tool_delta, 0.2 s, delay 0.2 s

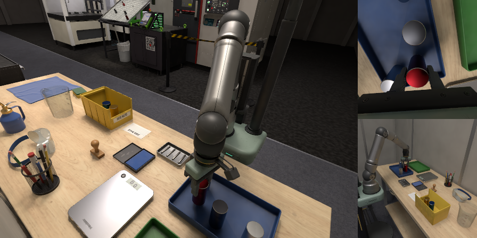R 91 485 366, 0 100 0, -76 0 -65, 43. Camera 578, 3 55 84, 100 -5 0

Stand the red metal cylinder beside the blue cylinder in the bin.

R489500404500500500484
